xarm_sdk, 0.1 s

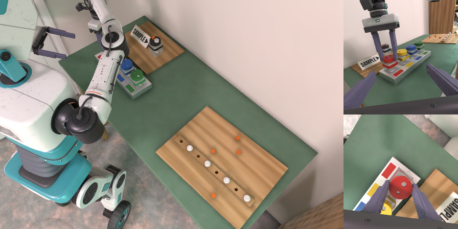R 550 59 93, 0 0 -100, 100 8 0, 56. L 444 203 118, 33 -92 -21, -94 -33 0, 128. Base. Camera -199 -640 996, 48 23 -84, 43 -90 0
right.set_servo_cartesian([549.9, 59.4, 93.3, -179.8, -0.1, 94.5])
right.set_gripper_position(370)
left.set_servo_cartesian([444.1, 202.6, 118.3, -180.0, -78.0, -70.5])
left.set_gripper_position(850)
base.move(0.0, 0.0, 0.0)

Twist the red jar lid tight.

right.set_servo_cartesian([549.9, 59.4, 93.4, -179.8, -0.1, 86.5])
right.set_gripper_position(340)
left.set_servo_cartesian([444.1, 202.3, 118.4, -180.0, -77.9, -70.5])
